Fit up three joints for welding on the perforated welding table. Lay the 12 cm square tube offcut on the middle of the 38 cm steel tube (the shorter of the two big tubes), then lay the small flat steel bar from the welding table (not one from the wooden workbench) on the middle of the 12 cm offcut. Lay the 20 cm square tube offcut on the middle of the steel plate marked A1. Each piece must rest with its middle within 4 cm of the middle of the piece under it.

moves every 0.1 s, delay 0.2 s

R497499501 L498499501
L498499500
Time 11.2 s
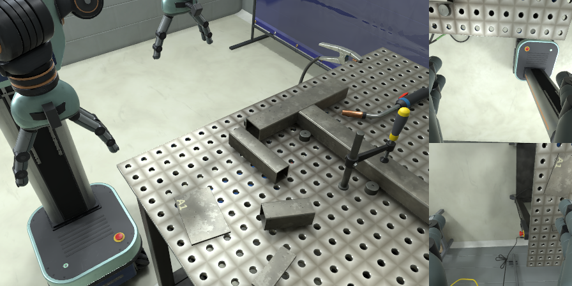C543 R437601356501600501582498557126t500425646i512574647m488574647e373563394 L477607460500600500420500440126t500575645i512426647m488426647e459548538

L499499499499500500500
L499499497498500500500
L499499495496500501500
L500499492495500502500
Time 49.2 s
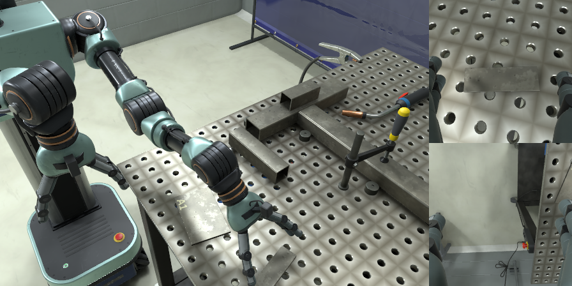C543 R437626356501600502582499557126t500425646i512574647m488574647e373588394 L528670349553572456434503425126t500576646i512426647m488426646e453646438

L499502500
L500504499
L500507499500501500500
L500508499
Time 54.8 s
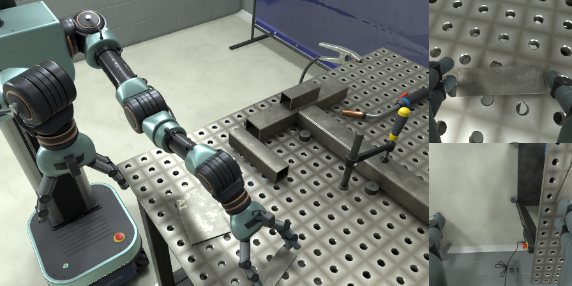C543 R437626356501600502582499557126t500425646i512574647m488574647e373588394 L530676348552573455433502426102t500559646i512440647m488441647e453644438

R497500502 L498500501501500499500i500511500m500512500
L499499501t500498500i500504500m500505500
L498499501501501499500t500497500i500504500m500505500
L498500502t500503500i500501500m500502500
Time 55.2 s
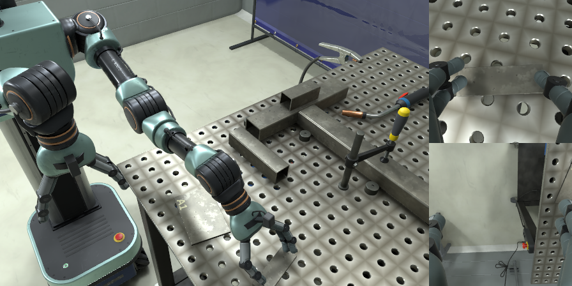C543 R437627356501600502582499557126t500425646i512574647m488574647e373588394 L530676348553573456433504426078t500548646i512453647m488455647e453644437

L498501502501501499500t500494500i500510499m500510499
L498501502501501498500t500497500i500503500m500501500
L498501502t500498500i500501500m500501500
L498501502t500499500m500496500
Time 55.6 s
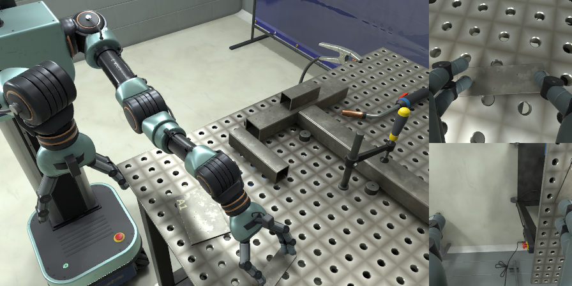C543 R437626356501600502582499557126t500425646i512574647m488574647e373588394 L530677348553572456432506427068t500545646i512459647m488461646e453644438

L499500501m500498500
L499500501
L499500501
hold
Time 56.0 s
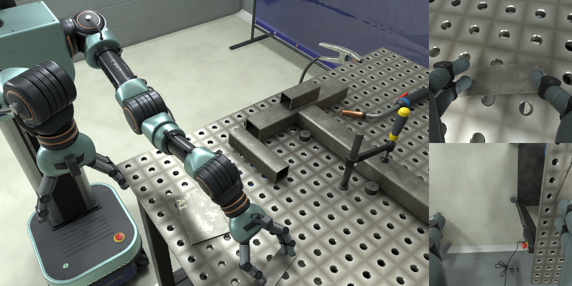C543 R437626356501600502582499557126t500425646i512574647m488574647e373588394 L530678348554572456432506427070t500544646i512457647m488458646e453645438

hold
L498501502501500499500
L498502502
L498504502
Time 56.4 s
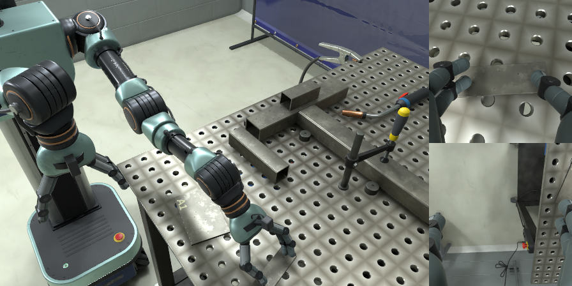C543 R437626356501600502582499557126t500425646i512574647m488574647e373588394 L530678348554572456432507427070t500544646i512457647m488457647e453644438

L498506501
hold
L498507502
hold
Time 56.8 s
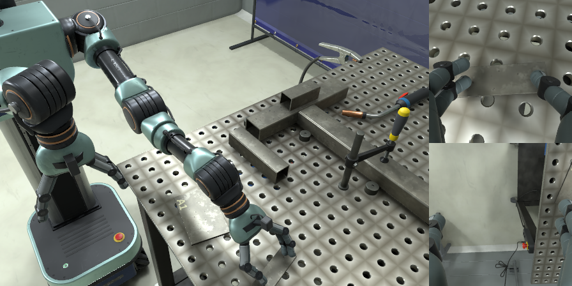C543 R437626356501600501582499557126t500425646i512574647m488574647e373588394 L530678348554572456432506427069t500544646i512457647m488457647e453644438

L499507503t500501500
L499507505503500501500
L499507508504500502500
L499507511505500503500m500499500
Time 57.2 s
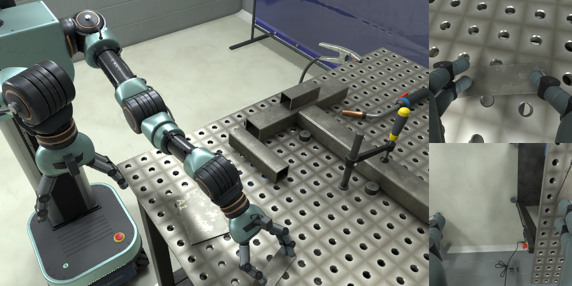C543 R437626356501600502582499557126t500425646i512574647m488574647e373588394 L530678348554572456432506427070t500544645i512457647m488458646e453644438

L499506513506500504500
L499506514506500504500
L499506513505500504500t500498500
L499506513505500503500
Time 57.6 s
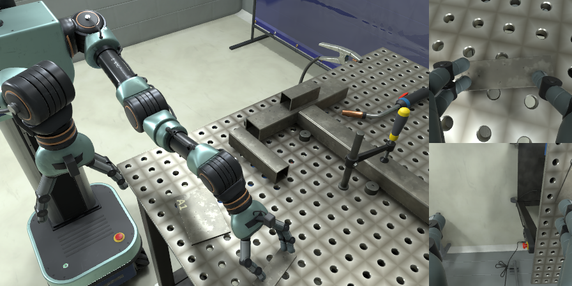C543 R437626356501600502582498557126t500425646i512574647m488574647e373588394 L530678351550577459432506427072t500546645i512457647m488457646e454644438

L500506513505501503500
L500506513505501503500t500497500
L500504510504500502500
L498501506
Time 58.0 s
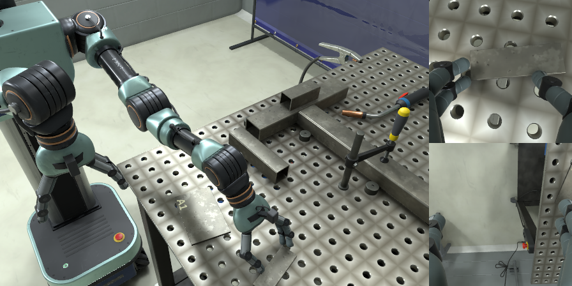C543 R437626356501600502582499557126t500425646i512574647m488574647e373588394 L530679356545581463431505428071t500545645i512457647m488457646e456644440

L498499504
L498499503501500500500
hold
hold
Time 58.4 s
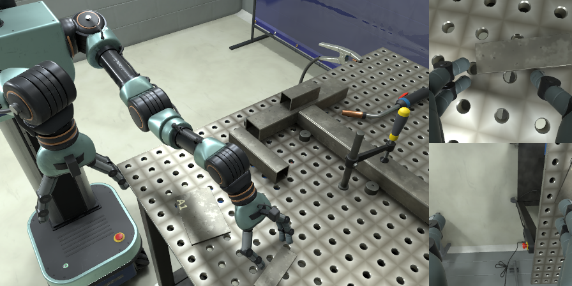C543 R437626356501600502582499557126t500425646i512574647m488574647e373588394 L530680358544582465431506428070t500544645i512457647m488457646e456644440

L498498501t500500501
L498497501
L498494501499500499500
L498491500498500498500
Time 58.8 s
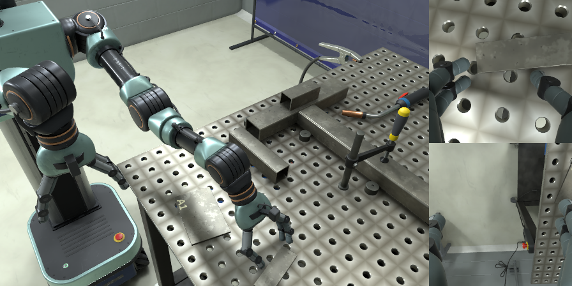C543 R437626356501600502582499557126t500425646i512574647m488574647e373588394 L530680358544583465431506428070t500544646i512457647m488457646e456644440

L498490498498500497500
L498491496497500496500t500500499
L499492495496500494500
L501493494495500493500
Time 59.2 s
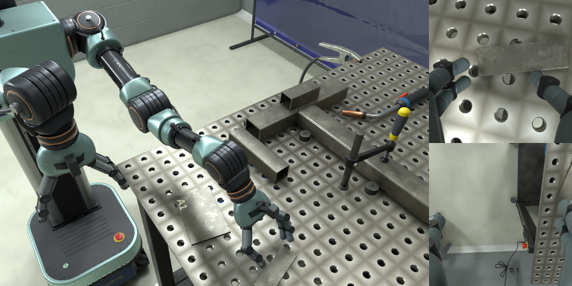C543 R437626356501600502582499557126t500425646i512574647m488574647e373588394 L530676356547579462431507428070t500544646i512457647m488457646e455646440

L502494492494500493500
L502496491494500492500
L502497491494500492500
L502498491493500491500
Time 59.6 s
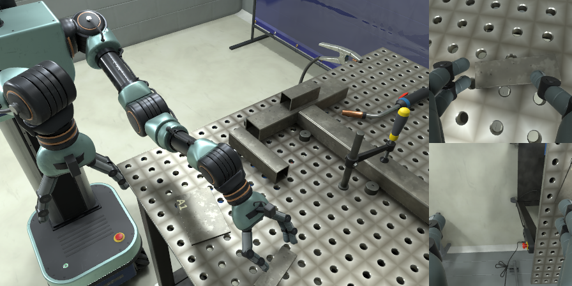C543 R437626356501600502582499557126t500425646i512574647m488574647e373588394 L532675353556571456432508427070t500544645i512457647m488457646e453650441

L501499490492500491500
L501500490492499492500
L502501491493499492500
L502502492493499492500
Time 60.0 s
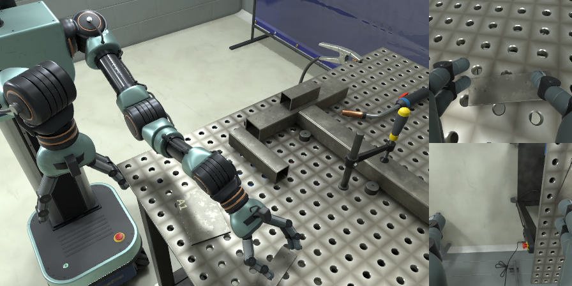C543 R437626356501600502582499557126t500425646i512574647m488574647e373588394 L533675348564558450434509426070t500544645i512457647m488457646e451654441

L502504492493499493500
L502506493494500494500
L502506495495500495500
L501508496496500497500
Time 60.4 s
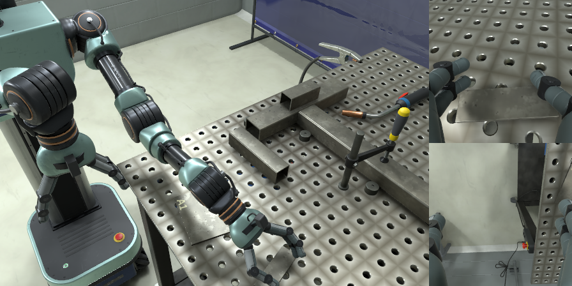C543 R437626356501600502582499557126t500425646i512574647m488574647e373588394 L535677344570546446436509424070t500544645i512457647m488457646e449655441

L499507497498500498500
L498506498499500499500
L498503499
L498501501
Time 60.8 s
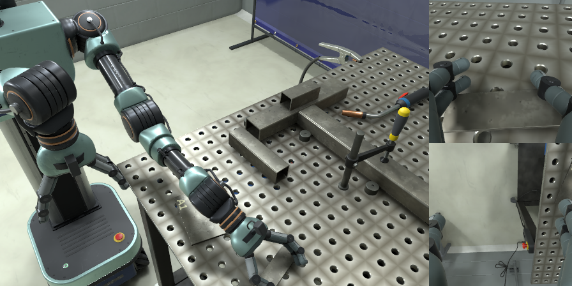C543 R437627356501600502582499557126t500425646i512574647m488574647e373588394 L536681342572542444436508424070t500544645i512457647m488457646e449654440

hold
Lt500501501
hold
hold
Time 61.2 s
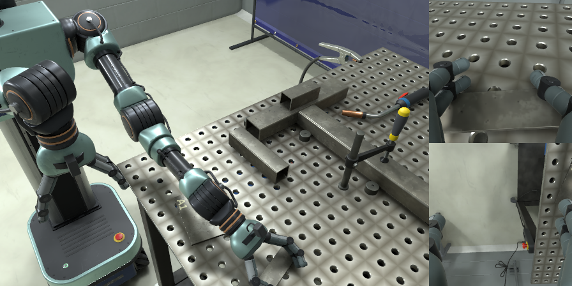C543 R437626356501600502582499557126t500425646i512574647m488574647e373588394 L536681342572542444436508424069t500543645i512457647m488457646e449653439

hold
L499500502501500500500
L498500503502500502500t500502500
L498500503503500503500
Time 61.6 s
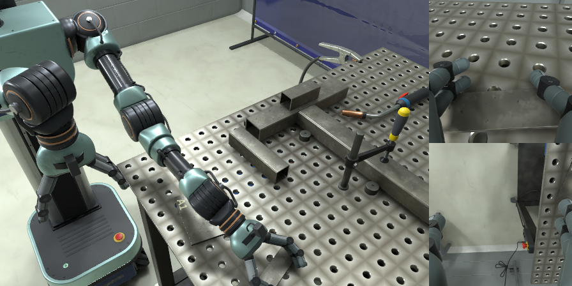C543 R437626356501600502582499557126t500425646i512574647m488574647e373588394 L536681342572542444436508424070t500544646i512457647m488457646e450653439

L498500503504500504500
L497499503505500505500t500501499
L497499504506500505500
L496499505506500506500
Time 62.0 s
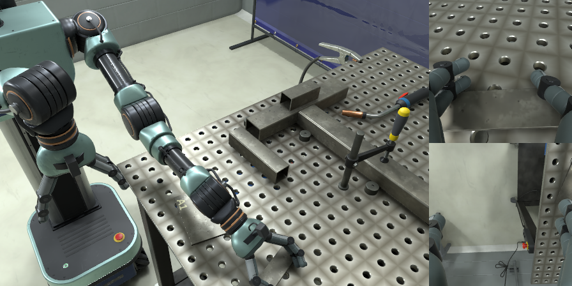C543 R437627356501600502582499557126t500425646i512574647m488574647e373588394 L535681342569549446435508424071t500545646i512457647m488457646e451650438

L494499506506500507500
L493499507507501507500
L492499507507503507500
L492499507506506506500
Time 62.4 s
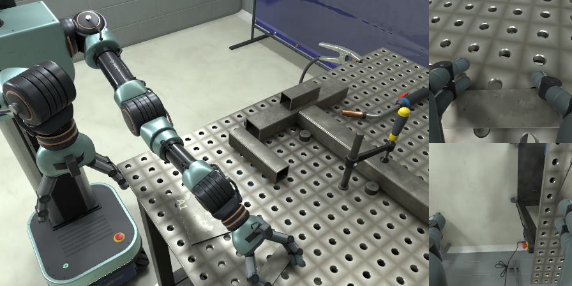C543 R437626356501600502582499557126t500425646i512574647m488574647e373588394 L534681344563560451434507425071t500545645i512457647m488457646e452645437

L492500508505510505500
L492500508505513504500t500500501
L492499507504513503500
L492499507503514503500
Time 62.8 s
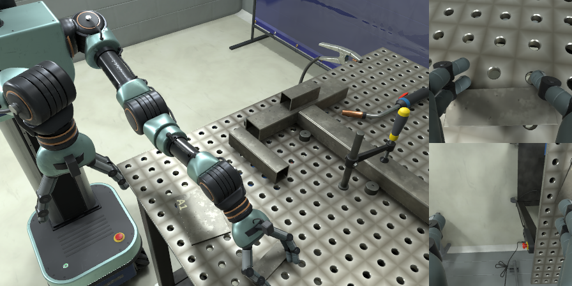C543 R437627356501600502582499557126t500425646i512574647m488574647e373588394 L531681346551569448424507435069t500543645i512457647m488457646e454647440

L493499508503514502500t500503500
L494499508502513501500
L495500508502513501500t500502500
L496500508502512500500
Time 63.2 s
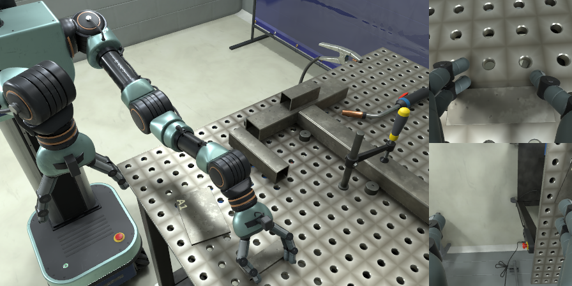C543 R437626356501600502582499557126t500425646i512574647m488574647e373588394 L528680349538572442413506451070t500544646i512457647m488457646e457649443

L496499508502511500500
L496499507501510500500
L497499506501509500500
L497499505501508500500
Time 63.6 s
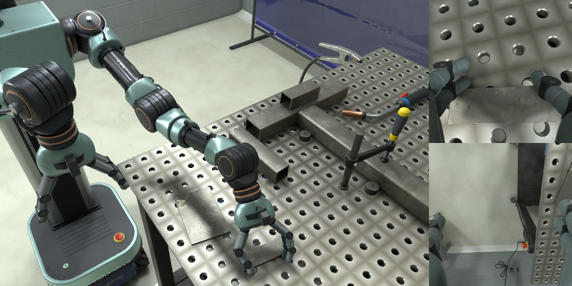C543 R437626356501600502582499557126t500425646i512574647m488574647e373588394 L527680352527573438406506466071t500545646i512457647m488457646e459649446

L497499504501506500500
L497500503500505500500
L499500503500503499500
L499500503501502499500
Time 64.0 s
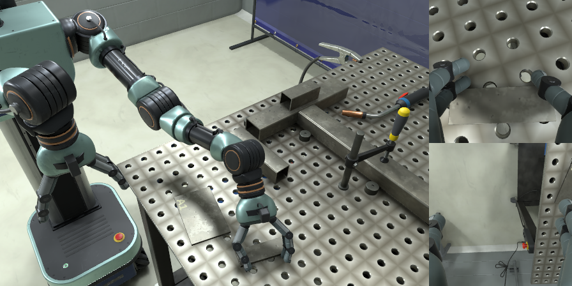C543 R437626356501600502582499557126t500425646i512574647m488574647e373588394 L526680353521574436403506475071t500545646i512457647m488457646e461648447

hold
Lt500499500
hold
hold
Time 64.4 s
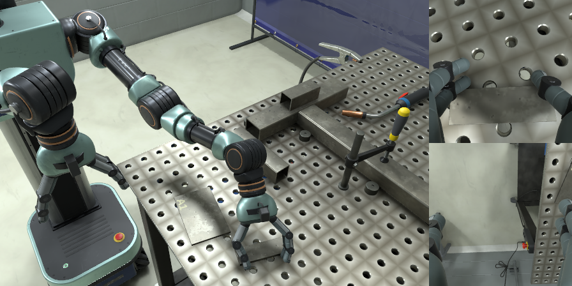C543 R437626356501600502582499557126t500425646i512574647m488574647e373588394 L526680354520574436403506477071t500545646i512457647m488457646e461648447

hold
L499500502500501499500
L499501503500503499500
L499501504500504500500
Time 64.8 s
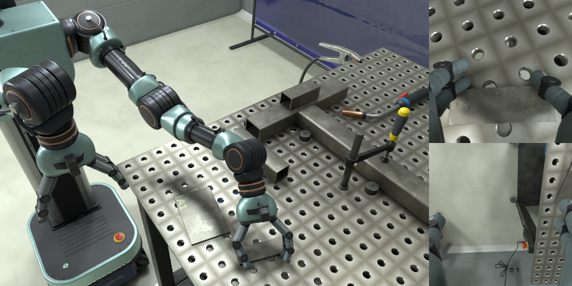C543 R437626356501600502582499557126t500425646i512574647m488574647e373588394 L526680354519574436403506478071t500544646i512457647m488457646e461648447

L499501504501504500500
L499500505501505499500
L498500506501507499500
L498500506501508499500t500500499
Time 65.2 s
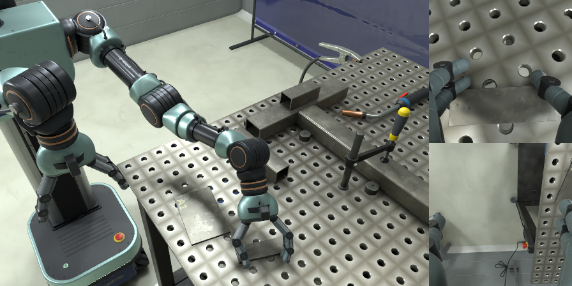C543 R437626356501600502582499557126t500425646i512574647m488574647e373588394 L526680355515574435401506484070t500544646i512457647m488457646e463647448

L499500507501509499500
L499500508501510499500
L498499509501510499500
L498499510501510499500t500500501
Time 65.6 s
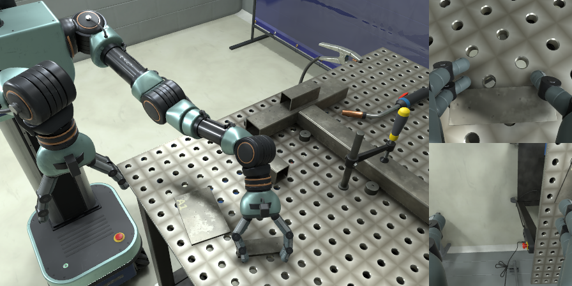C543 R437626356501600502582499557126t500425646i512574647m488574647e373588394 L526680357506575434400506497070t500544645i512457647m488457646e465643449

L498499512501508500500
L498499514502505500500
L499498514505502499500m500501500
L499497514507500499500
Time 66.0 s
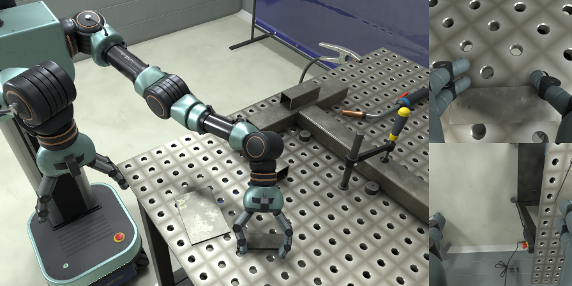C543 R437626356501600502582499557126t500425646i512574647m488574647e373588394 L525680362499576435401506509070t500544646i512457647m488456646e467642450

L500498514508500499500
L500499514508500499500
L499499514508500499500
L499498514508500499500
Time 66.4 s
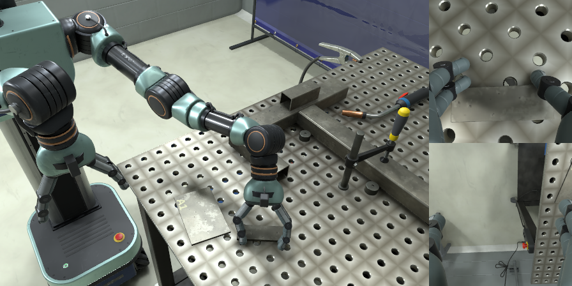C543 R437626356501600502582499557126t500425646i512574647m488574647e373588394 L526680367499583444401505510070t500544646i512457647m488457646e467641450

L499499513508500499500
L498499513507500499500
L498498513507500500500
L499498515507500500500
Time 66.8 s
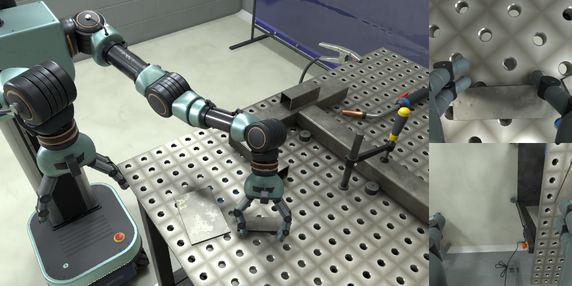C543 R437627356501600502582499557126t500425646i512574647m488574647e373588394 L526680372499589454401505510070t500544646i512457647m488457646e467640450

L499498515506500499500
L498499514506500499500
L498498513506500499500
L499498512505500499500t500501500
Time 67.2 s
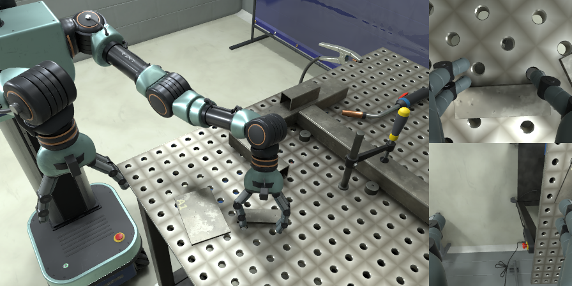C543 R437626356501600502582499557126t500425646i512574647m488574647e373588394 L526680378499593463401504511070t500544646i512457647m488457646e468641451

L499499512504500500500
L499499512504500500500
L499499512504500499500
L498499510504500500500
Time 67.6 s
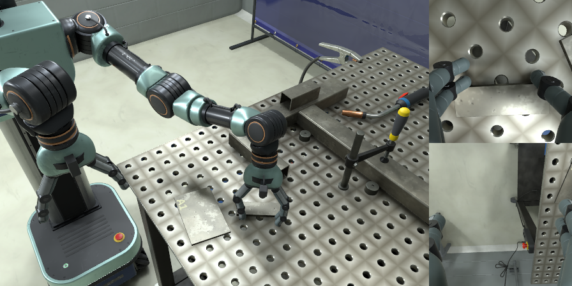C543 R437626356501600502582499557126t500425646i512574647m488574647e373588394 L526680383500595469401503511070t500544646i512457647m488457646e468641452

L498499509504500500500
L498498508503501500500
L499498507502500499500
L499498506502500499500m500500501
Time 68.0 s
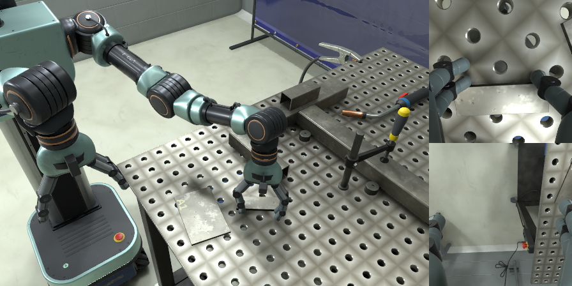C543 R437627356501600502582499557126t500425646i512574647m488574647e373588394 L526680387499597474401502512070t500544646i512457647m488457646e468642452

L498499506502500500500
L498499504
L498499503501500500500
Lt500499500
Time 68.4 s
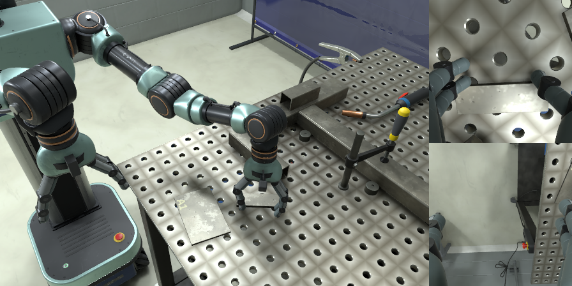C543 R437626356501600502582499557126t500425646i512574647m488574647e373588394 L526680389500597476401503511070t500544646i512457647m488457647e468643453

L498499502m500500499
hold
hold
hold
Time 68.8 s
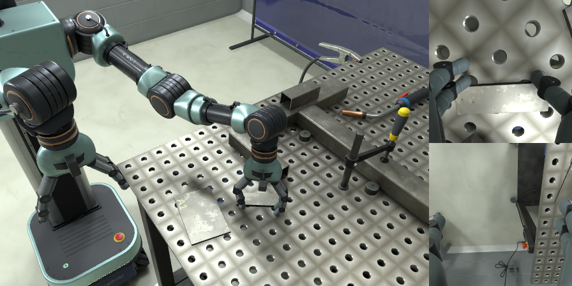C543 R437627356501600502582499557126t500425646i512574647m488574647e373588394 L526680389500597477401502512070t500544646i512457647m488457647e468643453

L499496501
L499494501500499500500
L498491500501497500500
L498489500501495500500
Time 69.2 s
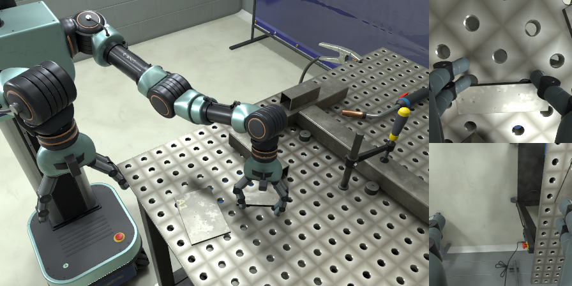C543 R437627356501600502582499557126t500425646i512574647m488574647e373588394 L526679389500597477401502511070t500544646i512457647m488457646e469642452

L498488501502492500500
L499489502502490500500
L498491503503488500500
L498493504503488500500
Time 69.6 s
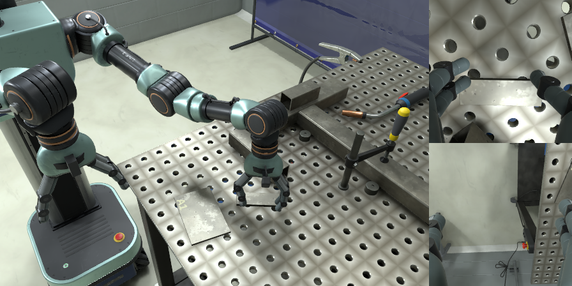C543 R437626356501600502582499557126t500425646i512574647m488574647e373588394 L526675389502598480400502500070t500544646i512457647m488457646e468640451

L498494504502489500500
L498496504502490501500
L498498503502493501500
L498498502501496500500
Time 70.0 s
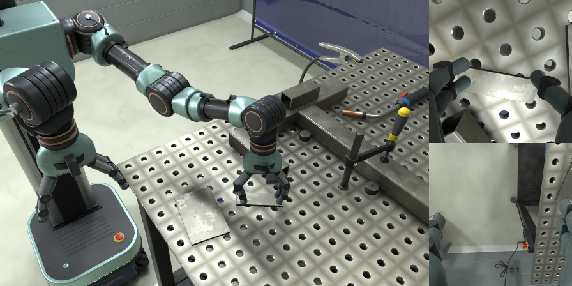C543 R437626356501600502582499557126t500425646i512574647m488574647e373588394 L526673390504599484402501483070t500544646i512457647m488457646e468639450

hold
hold
L498499501
hold
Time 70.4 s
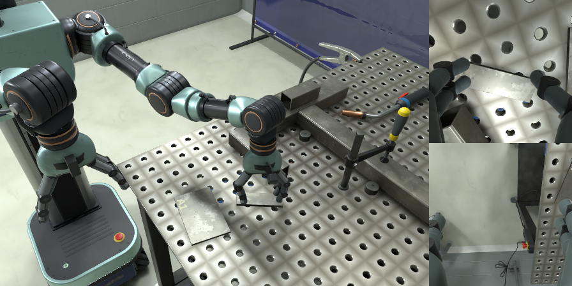C543 R437626356501600502582499557126t500425646i512574647m488574647e373588394 L526673390504599485402501479070t500544646i512457647m488457646e468639450

Lt500502500i500498500m500498500
Lt500510502i500491502m500491502
Lt500521502i500481502m500480502
Lt500525501i500474500m500478501
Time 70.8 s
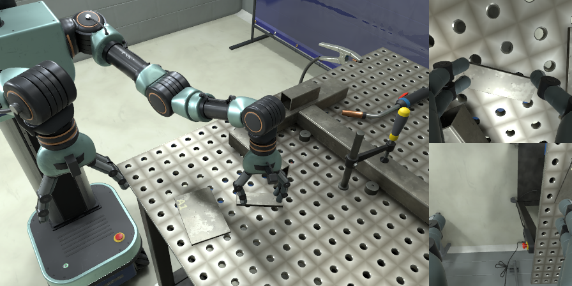C543 R437627356501600502582499557126t500425646i512574647m488574647e373588394 L526673390504599485402501479075t500547646i512454647m488454647e468639450

Lt500519499i500482499m500479499
Lt500511498i500487498m500487498
Lt500507498
Lt500504499
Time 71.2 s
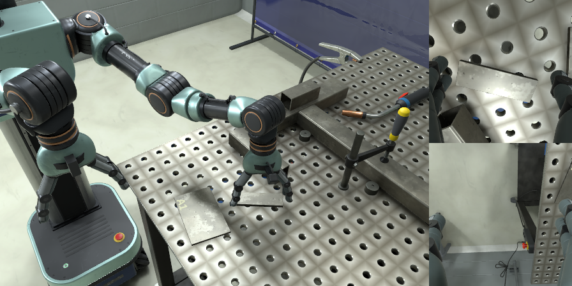C543 R437627356501600502582499557126t500425646i512574647m488574647e373588394 L526673391504599485402501479126t500572647i512430648m488428647e468639450

Lt500502499
Lt500491500i500508500m500508500
L498499501500499500500t500488500i500512500m500512500
L498498501500497500500t500489499m500511499
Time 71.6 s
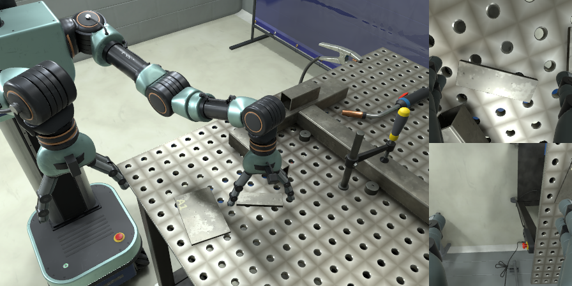C543 R437626356501600502582499557126t500425646i512574647m488574647e373588394 L526673391504599485402501479126t500573646i512428647m488429647e468639450

L498498501500496500500t500491499i500509499m500510499
L498498501501495500500t500493500i500510500m500511500
L498498502501494500500t500494500i500511499m500512500
L498498502501493500500t500494500i500511500m500512500
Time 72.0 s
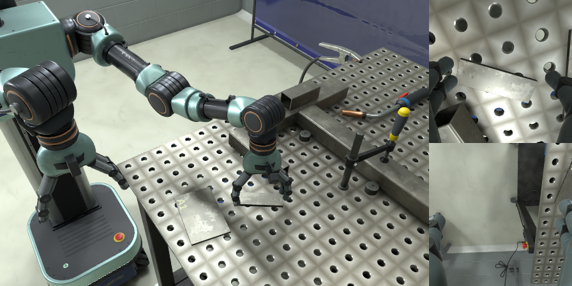C543 R437626356501600502582499557126t500425646i512574647m488574647e373588394 L526673391505599486404501474100t500559645i512442647m488444647e468639450

L498498502501491500500t500493500i500511498m500512495
L498498501501489500500t500493500i500512493m500512490
L498498501501488501500t500492500i500513488m500513485
L498498501501488501500t500491497i500511486m500504493
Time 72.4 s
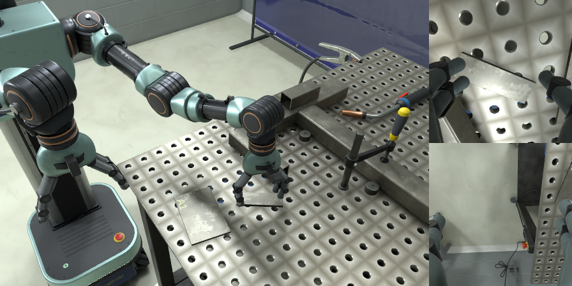C543 R437626356501600502582499557126t500425646i512574647m488574647e373588394 L526672391506599488408501461076t500552646i512457644m488460642e467639449

L498498502501487500500t500491493i500504493m500503493
L497499502501486500500t500491490i500502495m500501497
L497499502501485501500t500493491
L498498502501484501500t500496494
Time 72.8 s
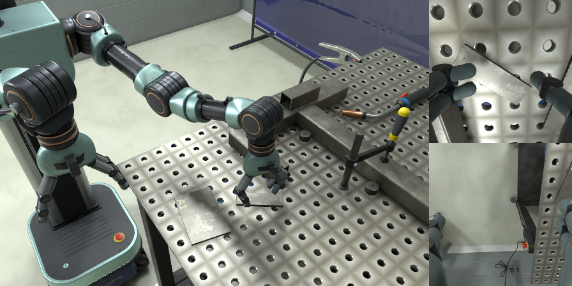C543 R437626356501600502582499557126t500425646i512574647m488574647e373588394 L526672391507599491417501444056t500540639i512467632m488467631e467638449

L498499503501484501500t500497496
L498500503501484502500t500497495
L498499503501484502500t500498501i500502499m500502499
L498499503501484501500t500501501i500500501m500500499
